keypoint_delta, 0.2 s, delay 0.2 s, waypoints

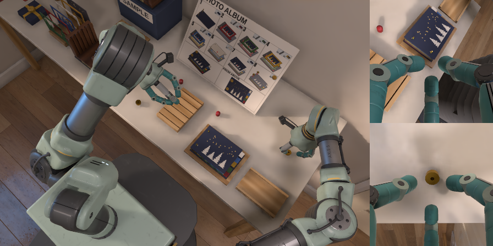R 410 946 343, 0 100 0, 94 0 33, 39, tips 0 -27 147, 24 14 146, -24 14 147. L -17 767 442, 66 67 -34, 26 -63 -73, 19, tips 0 18 147, 15 -9 147, -15 -9 147. Base. Camera 1802, 2 91 42, 100 -2 0

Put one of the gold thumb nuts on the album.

R500508500504500502496500498t500500500i500500500m500500500 L500499500500498497498504504t500500500i500500500m500500500 B500500500
